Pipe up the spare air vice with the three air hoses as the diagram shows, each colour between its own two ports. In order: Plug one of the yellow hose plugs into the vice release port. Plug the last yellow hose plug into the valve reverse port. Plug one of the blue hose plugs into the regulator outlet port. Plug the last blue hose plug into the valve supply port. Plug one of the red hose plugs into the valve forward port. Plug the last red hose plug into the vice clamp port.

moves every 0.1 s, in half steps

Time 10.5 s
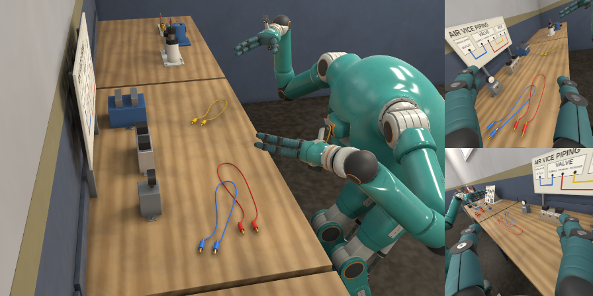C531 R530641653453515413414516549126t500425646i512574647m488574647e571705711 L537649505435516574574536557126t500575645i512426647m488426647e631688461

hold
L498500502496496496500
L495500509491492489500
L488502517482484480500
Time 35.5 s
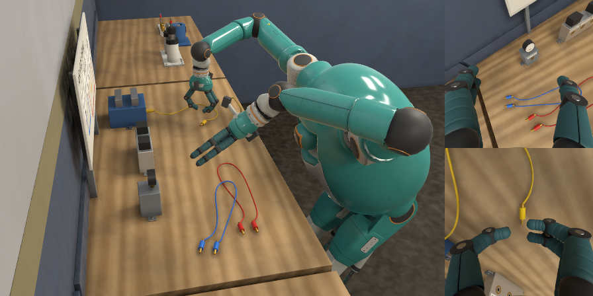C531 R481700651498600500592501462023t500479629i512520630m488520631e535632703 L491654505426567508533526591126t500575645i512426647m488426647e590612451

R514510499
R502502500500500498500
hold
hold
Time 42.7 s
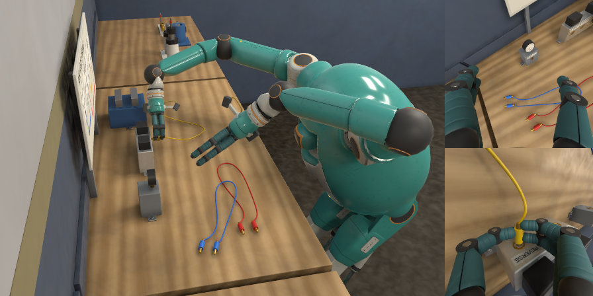C531 R444705604507583444522444420006t500487628i512510629m488511630e502646677 L492654505426566508533526591126t500575645i512426647m488426647e590612451

hold
hold
R492498501500498500500
R488498499
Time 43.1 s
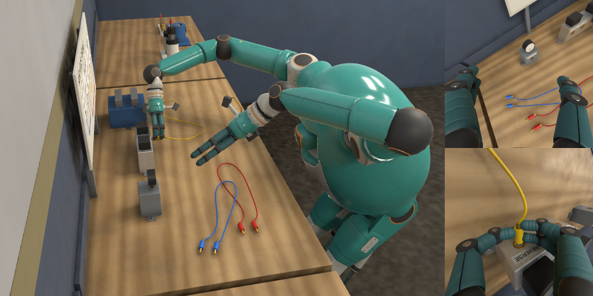C531 R443705604508583444522444420006t500487628i512510629m488511630e502646676 L492654505426566508533526591126t500575645i512426647m488426647e590612451

R484500498500498498500
R482500496
R478498496
R476498496
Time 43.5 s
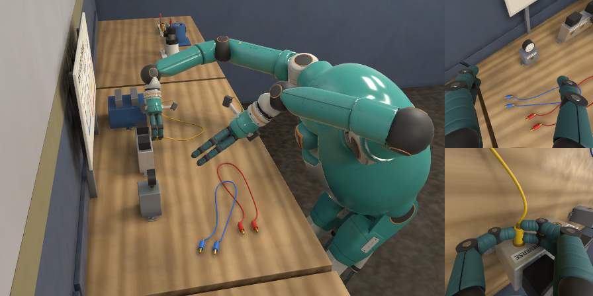C531 R443705604510583445523444420006t500487628i512510630m488511630e501647674 L492654505426566508533526591126t500575645i512426647m488426647e590612451

hold
hold
R496498500
R504498504
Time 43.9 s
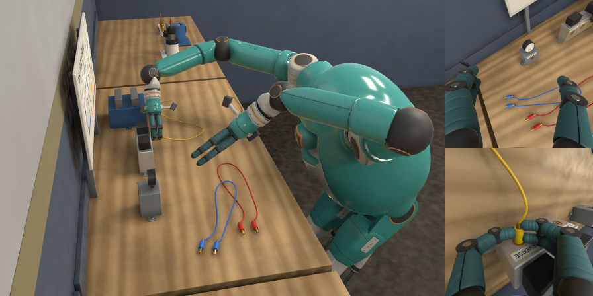C531 R442705604508583444523444420006t500487628i512510630m488511630e501647674 L492654505426566508533526591126t500575645i512426647m488426647e590612451

R506500501
R506500501500500500500
hold
hold
